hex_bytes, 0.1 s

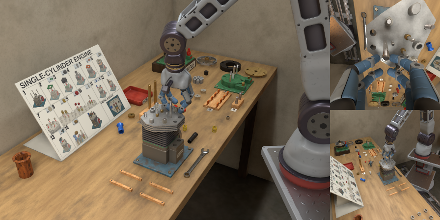R 41 570 974, 6 98 18, -92 -2 38, 19, tips 19 -18 147, 18 17 146, -18 12 144, -18 -12 145. Base. Camera 761, 0 52 86, 100 0 0

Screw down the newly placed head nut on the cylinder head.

80682B7F576078A5ADD79800800800800800800800800800800800800800800800
